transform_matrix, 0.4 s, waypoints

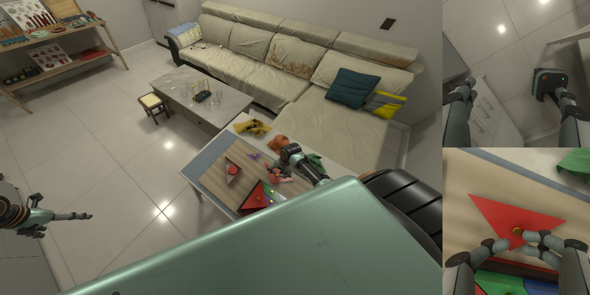R 337 -450 838, -4 -4 -100, -61 -79 6, 17, tips 0 -18 129, 12 17 131, -12 16 130. L 381 491 1029, 0 0 -100, 0 -100 0, 126, tips 0 75 145, 12 -74 147, -12 -74 147. Base. Head -20 56. Camera 120 -24 1635, 52 -19 -83, -34 -94 0
right matrix: 0.789 -0.613 -0.044 0.337 -0.615 -0.788 -0.044 -0.450 -0.008 0.062 -0.998 0.838; gripper: 0.017; thumb: 0.000 -0.018 0.129; index: 0.012 0.017 0.131; middle: -0.012 0.016 0.130
left matrix: 1.000 0.000 -0.003 0.381 0.000 -1.000 -0.001 0.491 -0.003 0.001 -1.000 1.029; gripper: 0.126; thumb: 0.000 0.075 0.145; index: 0.012 -0.074 0.147; middle: -0.012 -0.074 0.147
base: 0.000 0.000 0.000
head: -0.349 0.976

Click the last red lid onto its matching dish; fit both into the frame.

right matrix: 0.771 -0.635 -0.040 0.342 -0.636 -0.770 -0.048 -0.455 0.000 0.063 -0.998 0.830; gripper: 0.019; thumb: 0.000 -0.018 0.130; middle: -0.012 0.018 0.130
left matrix: 1.000 -0.001 -0.002 0.380 -0.001 -1.000 -0.002 0.491 -0.002 0.002 -1.000 1.029
